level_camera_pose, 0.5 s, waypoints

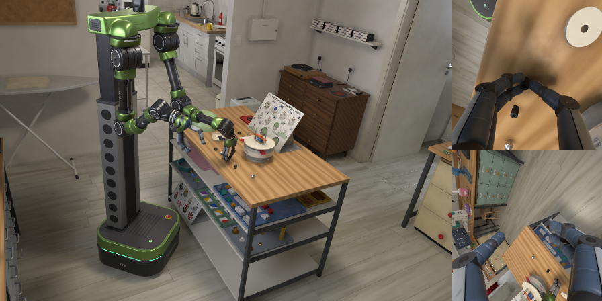R -75 768 1480, 56 78 -29, -75 62 22, 72, tips 0 -45 145, 12 44 147, -12 44 147. L 106 1068 1920, -5 100 -6, 63 8 77, 6, tips 0 12 145, 12 -12 146, -12 -12 146. Base. Camera 1093, 4 47 88, 100 -9 0
R481692620556578471425562522072t500500500i500500500m500500500 L527767730495600494563508577006t500500500i500500500m500500500 B500500500

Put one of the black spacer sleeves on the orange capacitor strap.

R481692620556578471425562522073 L539742740495600494563508577000t500493497i500505498m500506498
